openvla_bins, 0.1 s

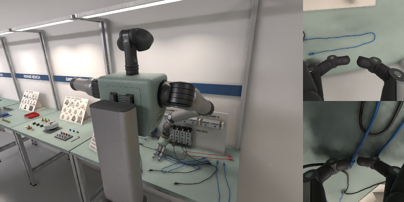R 73 405 1304, -21 91 36, -39 26 -88, 10, tips 0 -14 126, 23 103 129, 0 13 130, -23 101 131. L -313 156 1500, 10 93 35, -66 -19 72, 11, tips 0 15 129, 23 -101 130, 0 -14 131, -23 -101 130. Base. Camera 793, -5 -95 -31

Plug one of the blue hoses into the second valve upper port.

129 129 129 128 128 128 14 128 131 128 128 128 128 128 125 128 128 128 128 128 128 128 128 128 128 23 128 128 128 128 128 128 128 128 128 128 128 128 128 128 128
